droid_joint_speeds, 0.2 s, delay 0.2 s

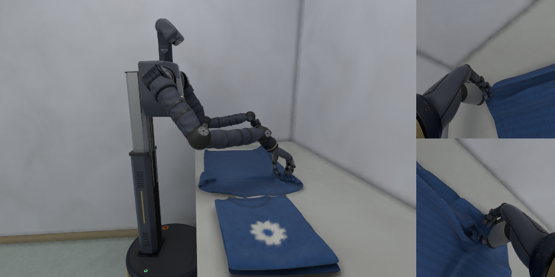R joints 39 28 -50 78 28 -53 29, 635 -163 44, 3 1 -100, 98 21 3, 28, tips 15 25 124, 21 68 126, 4 68 125, -13 69 122, -27 71 109. L joints 24 18 -7 79 9 -63 16, 639 325 58, 5 1 -100, -98 -20 -5, 0, tips 14 -36 125, 21 -50 126, 4 -51 126, -13 -47 122, -28 -49 109. Torso joints 802. Base. Camera 378 -1178 447, -9 97 -23, 100 9 -2

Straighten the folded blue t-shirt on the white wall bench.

[-0.01, -0.09, -0.02, -0.18, -0.03, 0.12, -0.03, 0.71, 0.000, 0.000, 0.000, 0.000, 0.000, 0.000, 0.000, 0.000, 0.000, 0.000, 0.000, 0.000, 0.000, 0.000, 0.000, 0.00, 0.00, 0.00, -0.01, 0.00, 0.00, 0.00, 1.00, 0.000, 0.000, 0.000, 0.000, 0.000, 0.000, 0.000, 0.000, 0.000, 0.000, 0.000, 0.000, 0.000, 0.000, 0.000, 0.000, 0.000, 0.000, 0.00]
